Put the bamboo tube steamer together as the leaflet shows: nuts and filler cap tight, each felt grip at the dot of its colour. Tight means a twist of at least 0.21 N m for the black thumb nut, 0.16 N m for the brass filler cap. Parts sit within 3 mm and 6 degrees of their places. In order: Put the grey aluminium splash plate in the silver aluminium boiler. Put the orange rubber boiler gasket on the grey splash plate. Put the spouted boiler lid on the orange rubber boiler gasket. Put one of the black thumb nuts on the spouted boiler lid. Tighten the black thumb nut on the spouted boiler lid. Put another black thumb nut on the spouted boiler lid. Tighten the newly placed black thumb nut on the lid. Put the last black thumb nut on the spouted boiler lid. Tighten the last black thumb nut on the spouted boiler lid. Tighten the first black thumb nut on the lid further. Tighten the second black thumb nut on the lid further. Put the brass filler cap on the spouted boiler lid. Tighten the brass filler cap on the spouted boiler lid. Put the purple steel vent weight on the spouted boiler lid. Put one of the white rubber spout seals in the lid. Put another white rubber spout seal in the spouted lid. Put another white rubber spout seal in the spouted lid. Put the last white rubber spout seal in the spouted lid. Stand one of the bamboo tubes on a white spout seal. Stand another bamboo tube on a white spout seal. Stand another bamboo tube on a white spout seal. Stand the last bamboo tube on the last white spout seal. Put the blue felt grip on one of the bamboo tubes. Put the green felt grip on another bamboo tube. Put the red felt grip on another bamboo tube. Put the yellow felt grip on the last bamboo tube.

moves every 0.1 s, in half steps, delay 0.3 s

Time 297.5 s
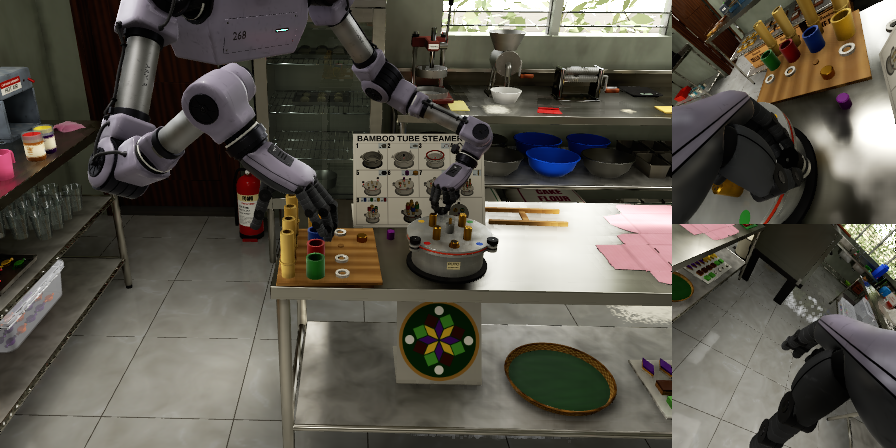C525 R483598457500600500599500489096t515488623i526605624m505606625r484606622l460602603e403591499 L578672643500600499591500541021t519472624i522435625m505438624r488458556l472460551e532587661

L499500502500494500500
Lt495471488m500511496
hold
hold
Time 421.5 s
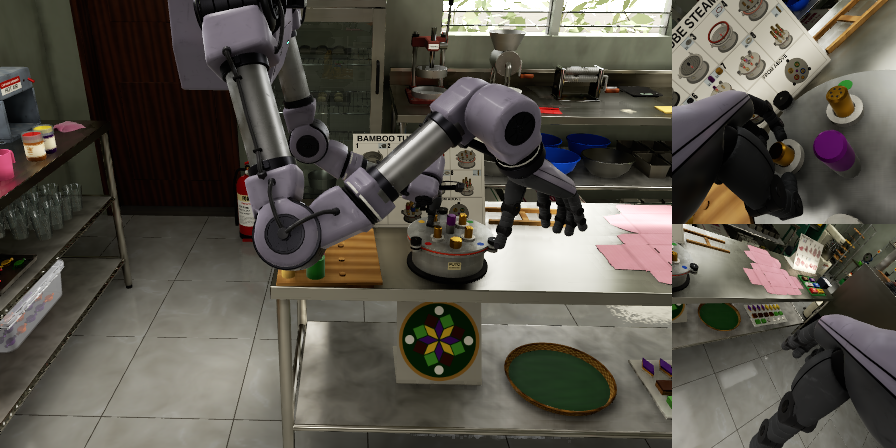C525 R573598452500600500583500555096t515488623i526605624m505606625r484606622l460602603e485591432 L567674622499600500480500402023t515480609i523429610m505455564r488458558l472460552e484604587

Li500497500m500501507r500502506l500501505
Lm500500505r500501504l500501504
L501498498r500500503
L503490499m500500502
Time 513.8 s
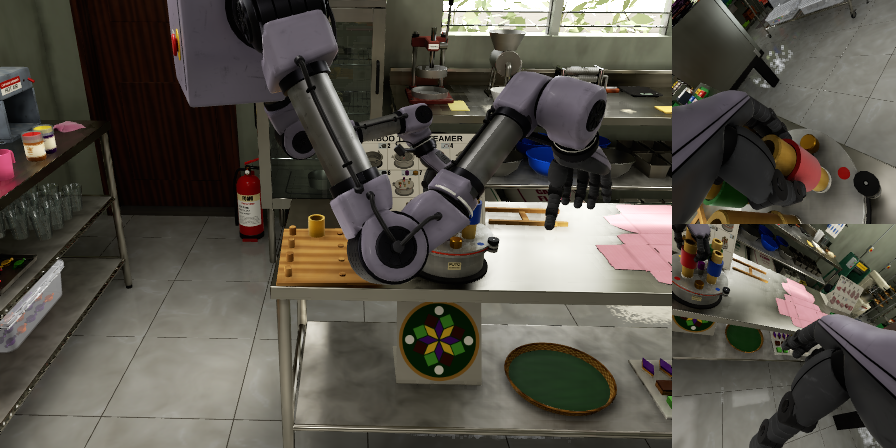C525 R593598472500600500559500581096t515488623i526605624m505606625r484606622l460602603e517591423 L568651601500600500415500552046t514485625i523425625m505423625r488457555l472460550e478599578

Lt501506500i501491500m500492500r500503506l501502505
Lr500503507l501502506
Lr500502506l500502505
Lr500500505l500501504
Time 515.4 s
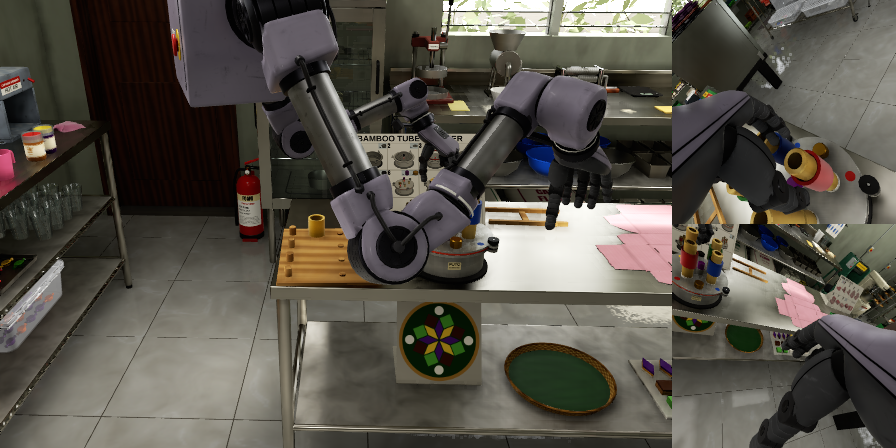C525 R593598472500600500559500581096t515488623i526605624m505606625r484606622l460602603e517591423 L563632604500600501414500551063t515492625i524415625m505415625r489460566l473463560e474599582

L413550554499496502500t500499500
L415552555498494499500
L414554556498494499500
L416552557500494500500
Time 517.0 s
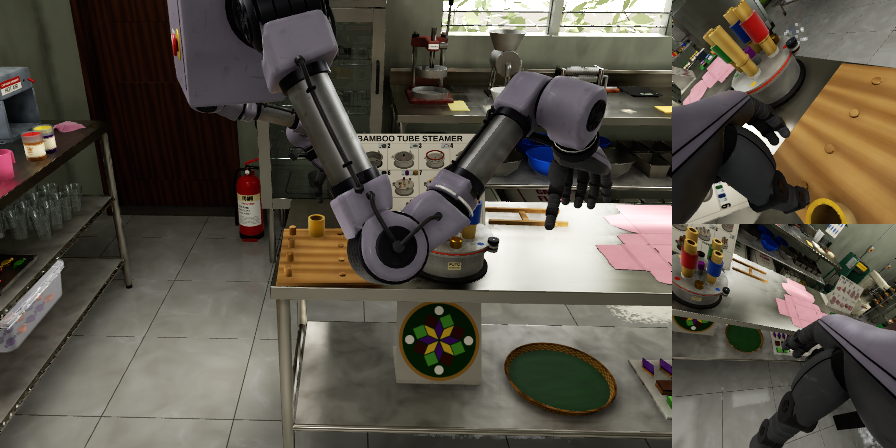C525 R593598472500600500559500581096t515488623i526605624m505606625r484606622l460602603e517591423 L493671649500600500407500538062t515492625i524415625m505415625r489460566l473463560e418580618

L487506507
hold
hold
L500520500
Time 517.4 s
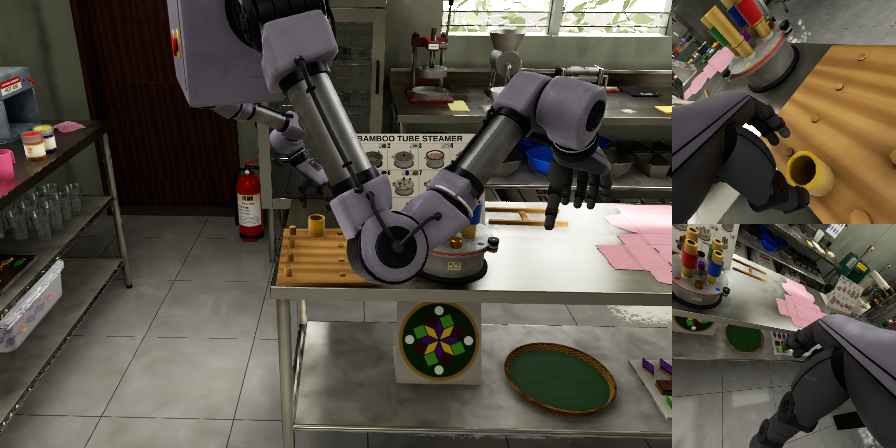C525 R593598472500600500559500581096t515488623i526605624m505606625r484606622l460602603e517591423 L485675654500600500407500537062t515492625i524415625m505415625r489460566l473463560e419579619

L501538498
L502544496
L501538498502500501500
L500532500
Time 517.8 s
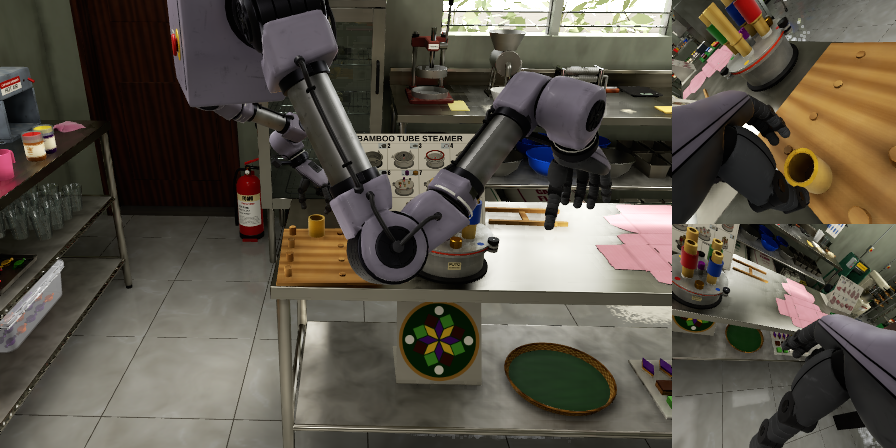C525 R593598472500600500559500581096t515488623i526605624m505606625r484606622l460602603e517591423 L485679654500600499407500537062t515492625i524415625m505415625r489460566l473463560e422582617

L501526498
L501516498
L500506500
hold
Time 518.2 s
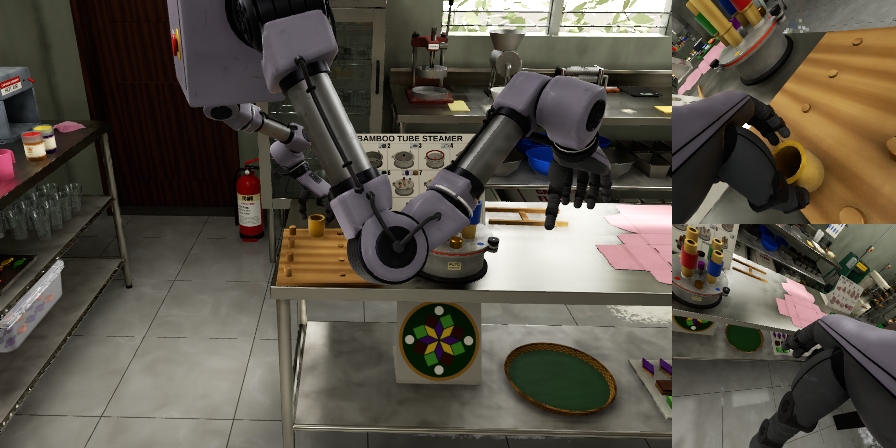C525 R593598472500600500559500581096t515488623i526605624m505606625r484606622l460602603e517591423 L485686654500600500407500537062t515492625i524415625m505415625r489460566l473463560e427585615

hold
L497498501t500499500i500502500m500502500
Lt500495500i500505500m500505500
L497498501t500492500i499508500m500509500
Lt500490500i500505500m500505500
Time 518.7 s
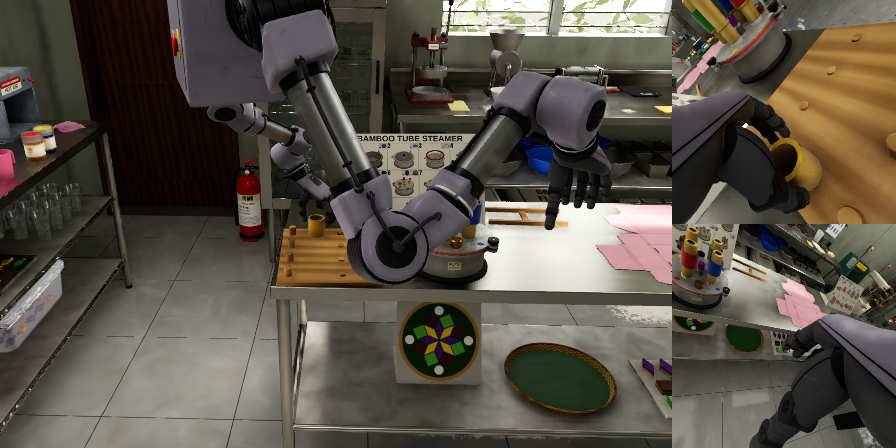C525 R593598472500600500559500581096t515488623i526605624m505606625r484606622l460602603e517591423 L485687654499600500407499537062t515492625i524415625m505415625r489460566l473463560e429586615

Lt500496500i500505500m500505500
Lt500497500i500505500m500504500
Lt500497499i500502500m500503499
L498498499t501484497i500506499m500507498r500500498l500500498
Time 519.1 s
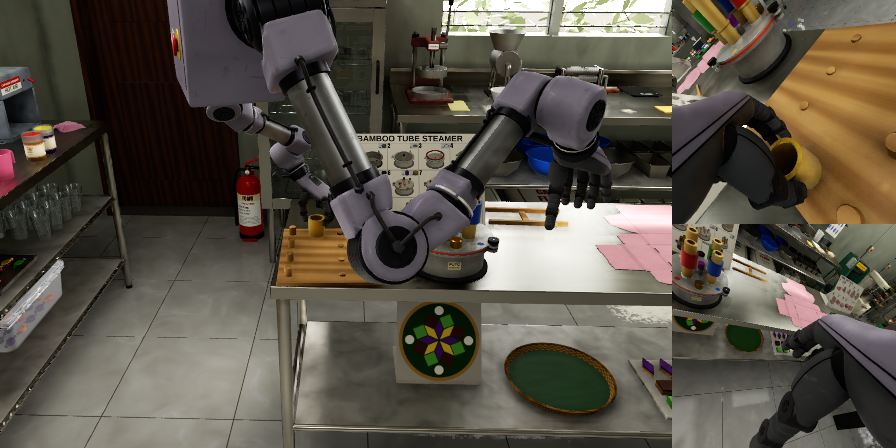C525 R593598472500600500559500581096t515488623i526605624m505606625r484606622l460602603e517591423 L484687654499600500407499537048t515485625i523422625m505422626r489460566l473463560e428586615

L498484499t502473494i499511498m500511497r500500497
L501468498t501476495m500511497l500500497
L504452500t501478495i499512498m500513497r500500497
L511440497t501482496i499510498m500511497r500500497l500500498
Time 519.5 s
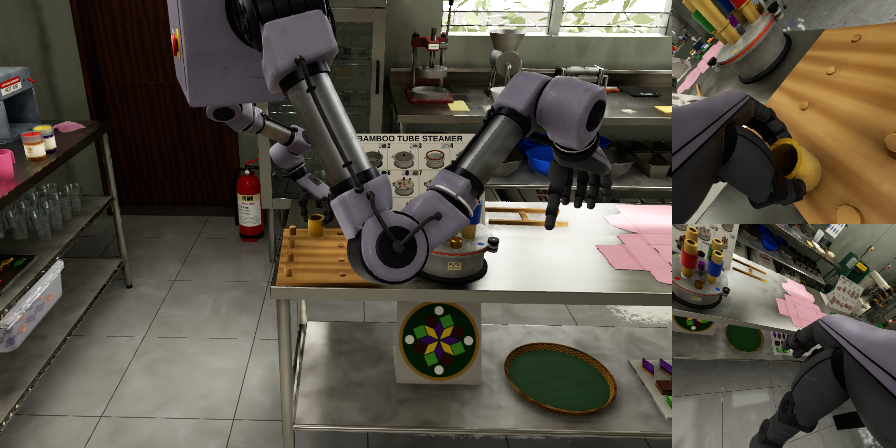C525 R593598472500600500559500581096t515488623i526605624m505606625r484606622l460602603e517591423 L484686654499600500407499537043t515482624i523424625m505424625r489460565l473463559e427586615

L527428487500502500500t502484497i499508499m500510498l500500498
L547420480498504499500t502487498i499507499m500508498r500500497l500500498
L568422470498506499500t501488498i500506499l500500498
L580428468t501489498m500507498r500499497l500499498
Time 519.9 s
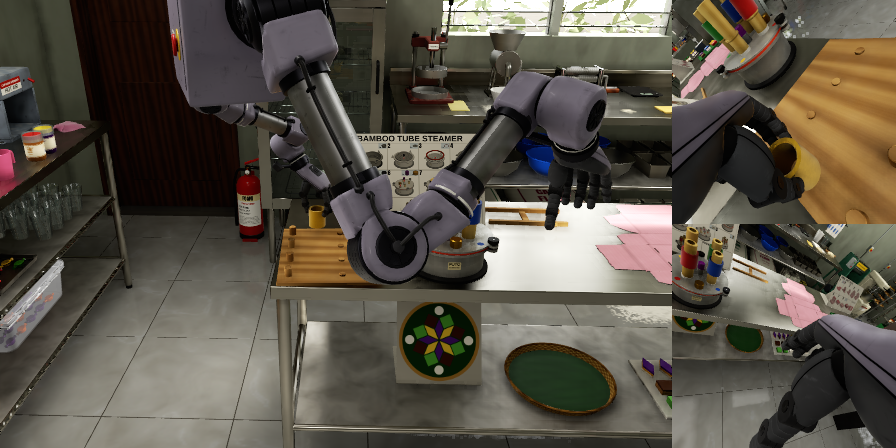C525 R593598472500600500559500581096t515488623i526605624m505606625r484606622l460602603e517591423 L485677653499600500407499537041t515481624i523425625m505424625r489460562l473463556e420581617

L587436464500506500500t500490498i500505499l500499498
L591438464500506500500m500506499r500499498l500499498
L590442466500506500500r500499499
L592444467498506499500t501487498m500506499r500499499l500499499
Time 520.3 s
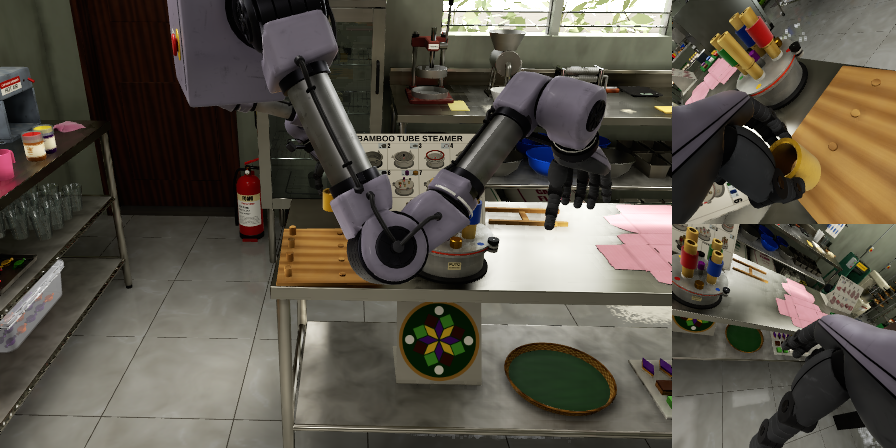C525 R593598472500600500559500580096t515488623i526605624m505606625r484606622l460602603e517591423 L498661648499600500408499540042t515482624i523425625m505424625r489460558l473462554e416577620

L595444466498506499500t501486498i500506499m500507498r500499499
L596444464501506498500r500499499l500499499
L591446464500506500500l500499499
L594444464500506500500
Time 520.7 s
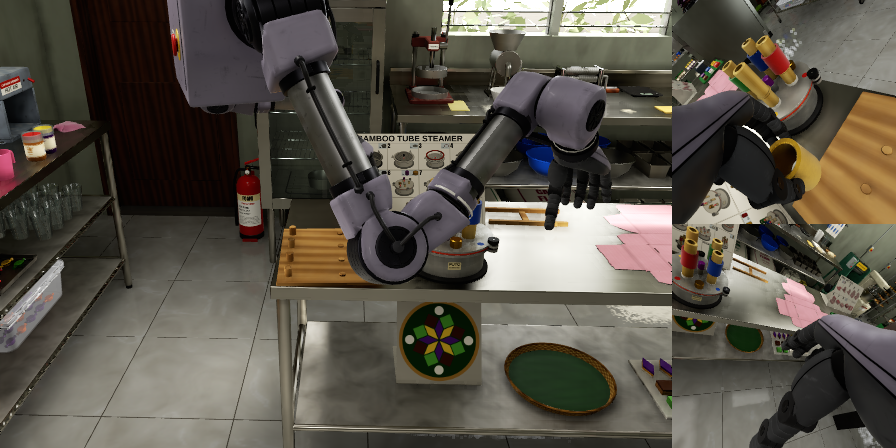C525 R593598472500600500559500580096t515488623i526605624m505606625r484606622l460602603e517591423 L519647640499600500410499544042t515482624i523425625m505424625r488458556l473461552e430585616

L593444465500506500500t502488498
L592444463
L591446460500504500500
L591450460500506500500
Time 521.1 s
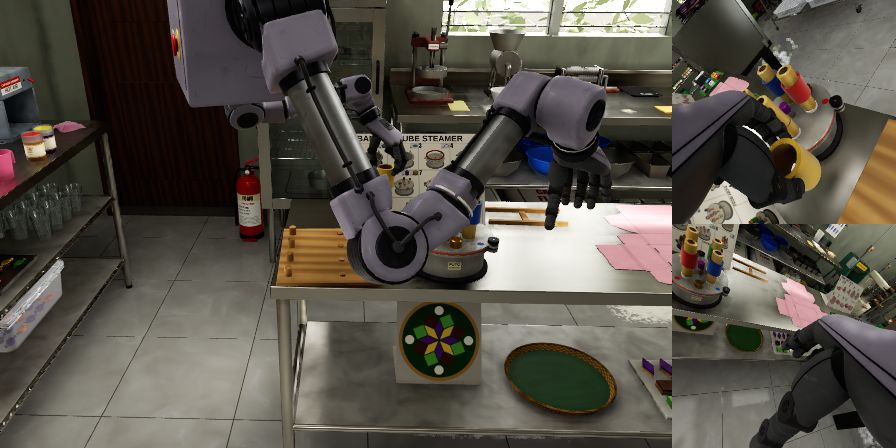C525 R593598472500600500559500581096t515488623i526605624m505606625r484606622l460602603e517591423 L539636633500600500412500548042t515482624i523425625m505424625r488457556l472460551e450592610

L586460466
L570478474500502500500
L548504482500502500500
L528524490t500487498
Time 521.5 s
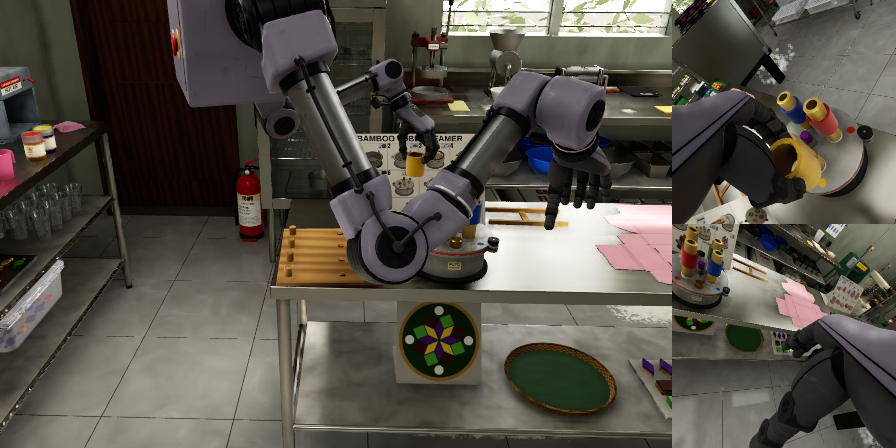C525 R593598472500600500559500580096t515488623i526605624m505606625r484606622l460602603e517591423 L556626626500600500414500551042t516482624i523425625m505424625r488457556l472460551e467593603

L512522495
hold
hold
hold
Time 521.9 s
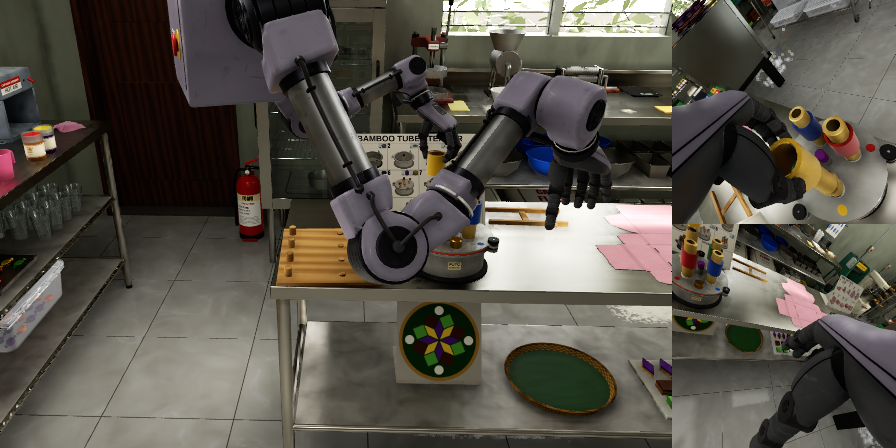C525 R593598472500600500559500581096t515488623i526605624m505606625r484606622l460602603e517591423 L567626621499600500415500552042t516482624i523425625m505424625r488457556l472460551e480591597

L500502500
L502506501
L504508502
L502508501
L500508500
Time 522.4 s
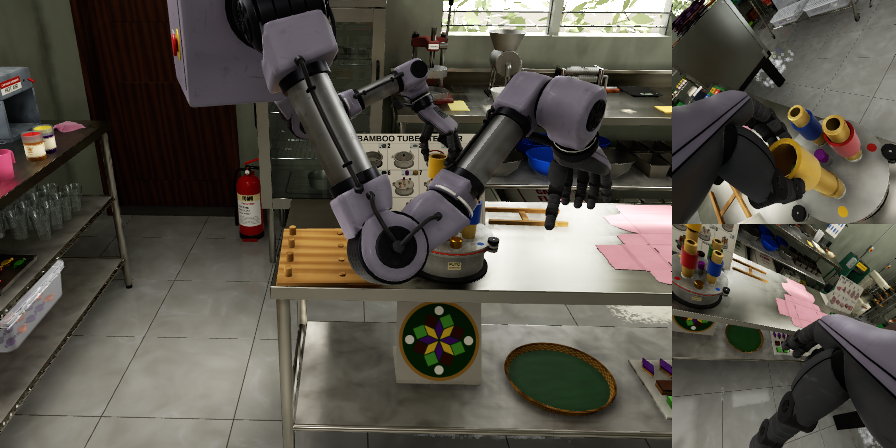C525 R593598472500600500559500581096t515488623i526605624m505606625r484606622l460602603e517591423 L567627621500600500414500552042t515482624i523425625m505424625r488457556l472460551e480591597

L500510500
L500510500
L500510500
L500510500
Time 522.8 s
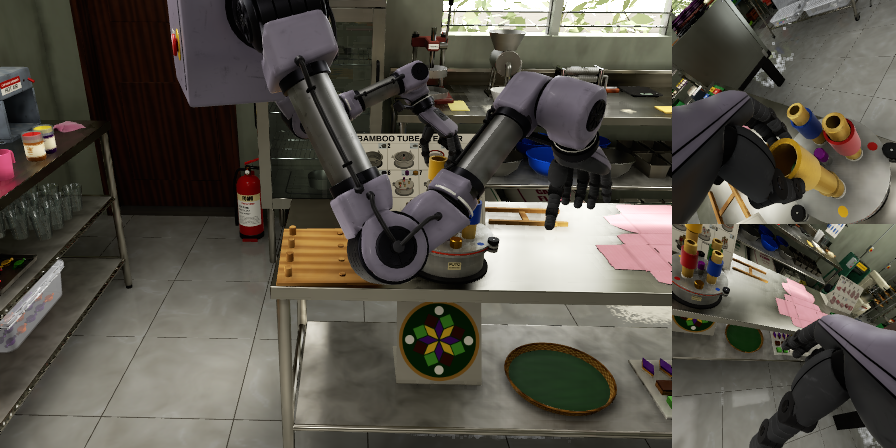C525 R593598472500600500559500581096t515488623i526605624m505606625r484606622l460602603e517591423 L567629622500600500414500552042t515482624i523425625m505424625r488457556l472460551e480591596

L500510500
L500510500
L498510499
L500506500
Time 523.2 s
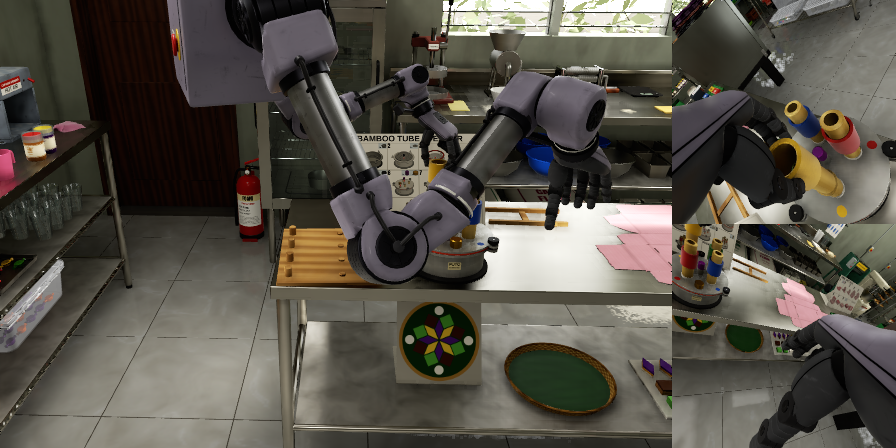C525 R593598472500600500559500581096t515488623i526605624m505606625r484606622l460602603e517591423 L568631622500600500414500552042t515482624i523425625m505424625r488457556l472460551e480592596

L500502500
hold
hold
L500524500
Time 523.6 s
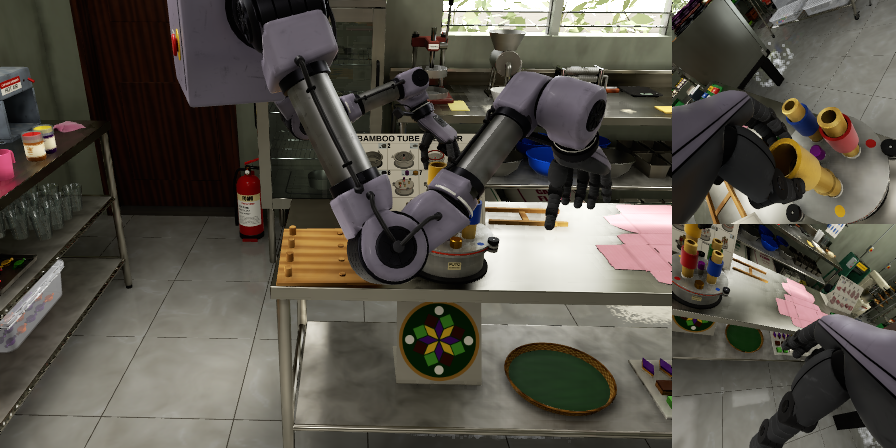C525 R593598472500600500559500581096t515488623i526605624m505606625r484606622l460602603e517591423 L567633621500600500414500552042t515482624i523425625m505424625r488457556l472460551e480592596

L501548498
L499560497
L498556499
L500548500
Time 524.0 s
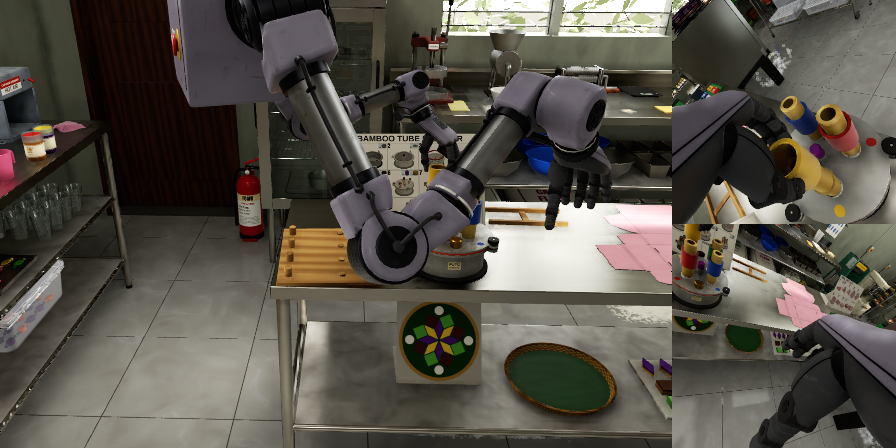C525 R593598472500600500559500581096t515488623i526605624m505606625r484606622l460602603e517591423 L568638621499600500414500552042t515482624i523425625m505424625r488457556l472460551e480592595

L503540499
L503530499
L500524500
hold
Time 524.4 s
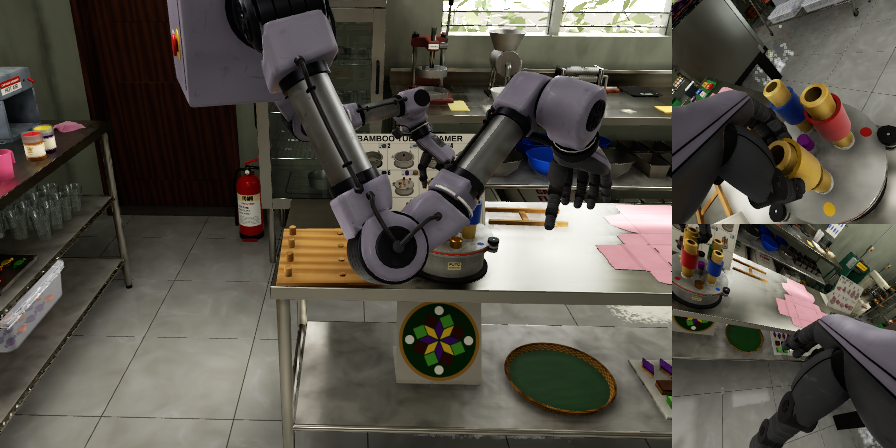C525 R593598472500600500559500581096t515488623i526605624m505606625r484606622l460602603e517591423 L568648621500600500415500552042t515482624i523425625m505424625r488457556l472460551e481592594

L499504502
hold
hold
L500500500
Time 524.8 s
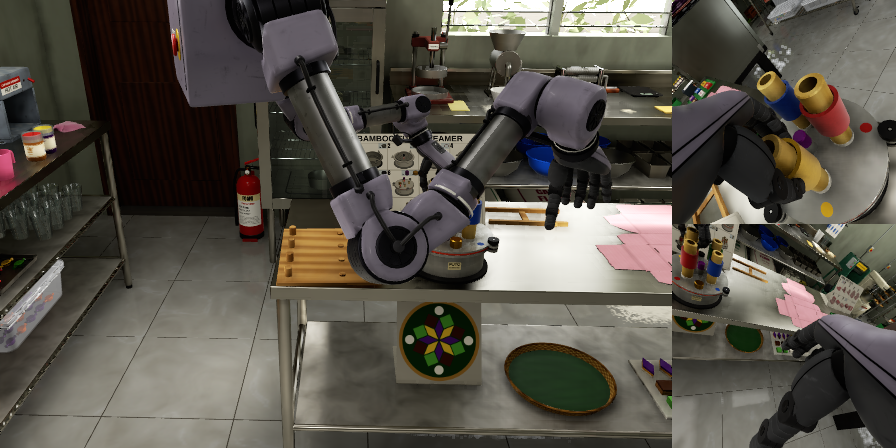C525 R593598472500600500559500581096t515488623i526605624m505606625r484606622l460602603e517591423 L568651621500600500415500552042t515482624i523425625m505424625r488457556l472460551e482592594

hold
hold
hold
L500500500
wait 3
Lt501488498i500505499m500506499
Lt500494500i500502500m500503500
Lt500501500i500499500m500501500
L497502501m500499500
L497502501i500499500
Lt500501500i500499500m500499500
Li500498500m500498500
Lt500506500i500495500m500495500r500500501l500500501
